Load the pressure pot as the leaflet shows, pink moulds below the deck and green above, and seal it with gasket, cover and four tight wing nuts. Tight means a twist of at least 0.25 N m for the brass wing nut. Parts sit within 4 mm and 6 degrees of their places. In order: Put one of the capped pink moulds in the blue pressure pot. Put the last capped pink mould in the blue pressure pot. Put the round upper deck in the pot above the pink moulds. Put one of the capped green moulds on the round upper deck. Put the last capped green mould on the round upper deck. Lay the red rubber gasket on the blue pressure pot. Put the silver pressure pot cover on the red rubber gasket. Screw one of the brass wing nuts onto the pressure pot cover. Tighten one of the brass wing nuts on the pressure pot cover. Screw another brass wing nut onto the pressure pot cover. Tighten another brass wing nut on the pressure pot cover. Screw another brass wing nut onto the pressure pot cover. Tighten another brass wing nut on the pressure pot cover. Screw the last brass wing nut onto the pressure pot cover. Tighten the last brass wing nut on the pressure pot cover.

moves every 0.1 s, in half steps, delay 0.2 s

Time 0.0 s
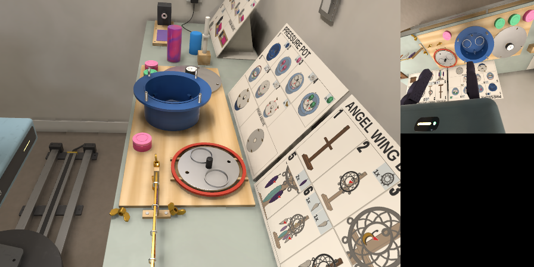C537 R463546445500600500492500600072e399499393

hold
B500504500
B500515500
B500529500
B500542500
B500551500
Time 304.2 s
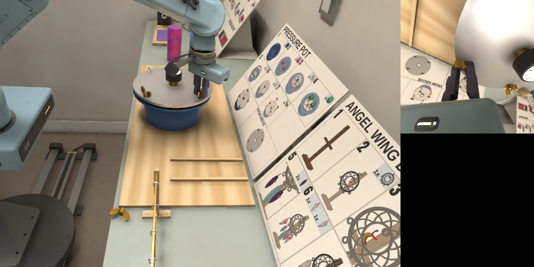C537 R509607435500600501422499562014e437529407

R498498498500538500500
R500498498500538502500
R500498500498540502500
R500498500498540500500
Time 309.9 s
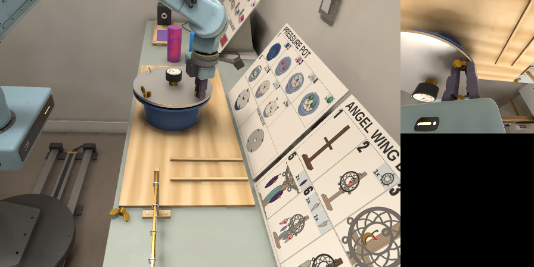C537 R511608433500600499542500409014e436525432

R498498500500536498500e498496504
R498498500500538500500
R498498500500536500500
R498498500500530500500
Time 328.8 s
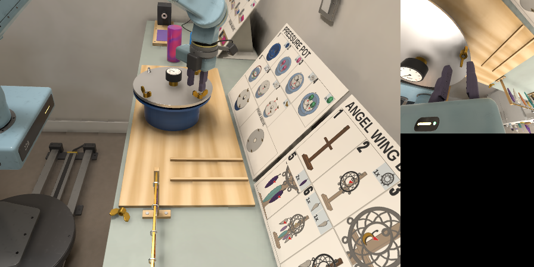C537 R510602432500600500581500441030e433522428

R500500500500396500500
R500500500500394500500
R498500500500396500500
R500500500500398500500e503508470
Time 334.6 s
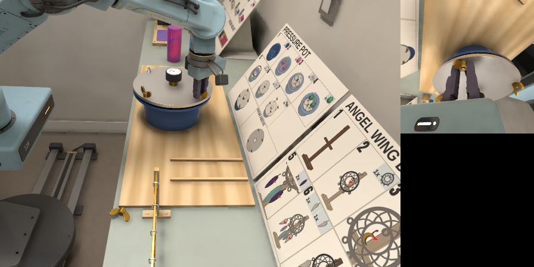C537 R509608433500600500427500432014e439534398

R498500500498538500500
R498500500498538500500
R498498500500538500500
R498498500500538500500
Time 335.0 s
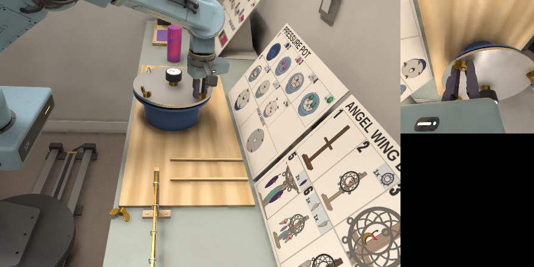C537 R509608434500600500411500455014e438533400

R498500500500538500500e500498502
R500500500500538500500
R500498500500538500500
R500498500500538500500
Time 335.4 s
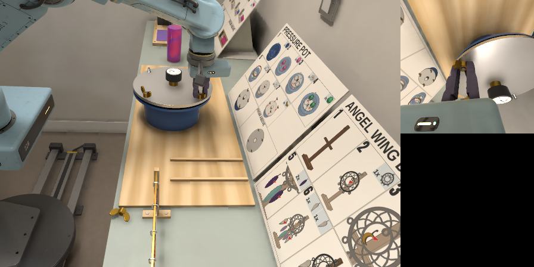C537 R509608434500600501402500479014e438532401

R500498500500538500500
R500498500498538500500
R500498500498540500500
R500498500500540500500
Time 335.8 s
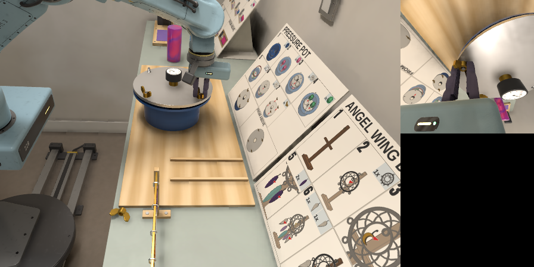C537 R509608435500600501401500510014e438531403

R500498500500538500500
R500498500500536502500
R498498500500538502500
R498498500500538500500e500496504
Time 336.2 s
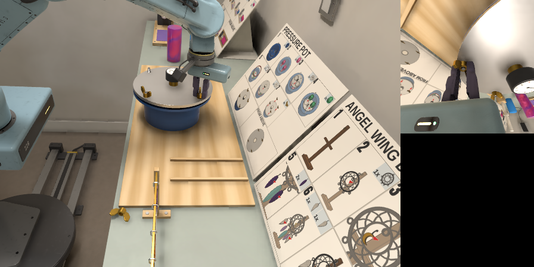C537 R509608435500600501408500539014e437530405

R500498500500538500500
R500498500500538500500
R500498500498538500500
R500498500500538502500
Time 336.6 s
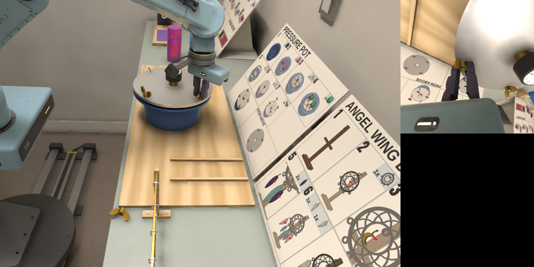C537 R509608435500600501422500563014e437529407

R500498500500538502500
R500498500500538500500
R500498500500538500500
R500498500500538500500
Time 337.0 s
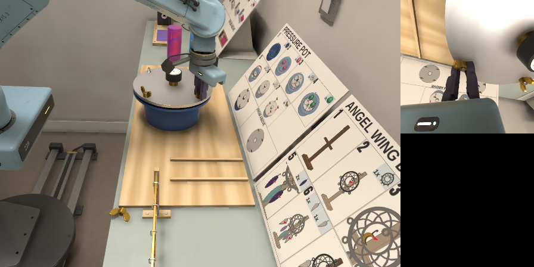C537 R509608436500600501443499582014e437528409

R502498500500538502500
R502498500500538502500e501500506
R502496500498538500500
R500496500498538500500
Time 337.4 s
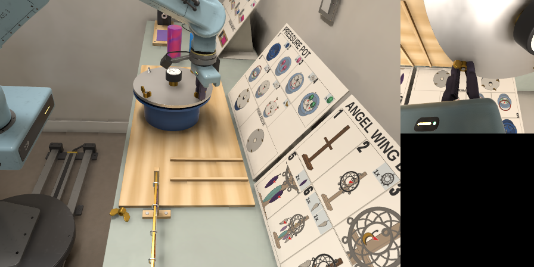C537 R510608436500600501469499595014e437528411

R500496500500536500500
R500496500500530500500
R500496500500522500500
hold
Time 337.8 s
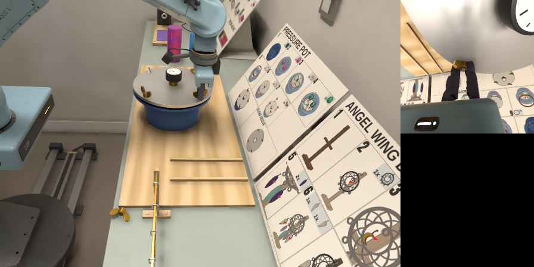C537 R510608436500600500493500600014e437527413

R498496500500504500500
hold
hold
R498496500500508500500
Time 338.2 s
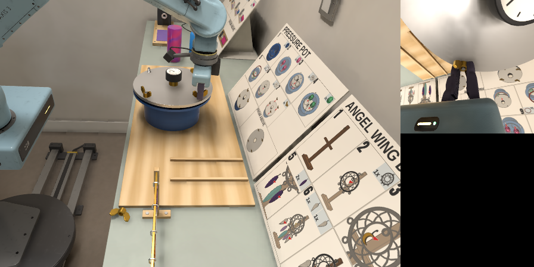C537 R511608436500600500506500600014e437527414

R500496500500516500500
R500498500500526500500
R500498498500534500500
R500498498500538500500
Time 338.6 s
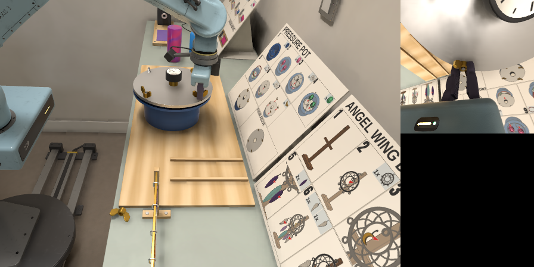C537 R511608436501600500513500599014e437527414

R500498500500538500500
R500498500500538500500e500500504
R500498500500538500500
R500498498500538500500
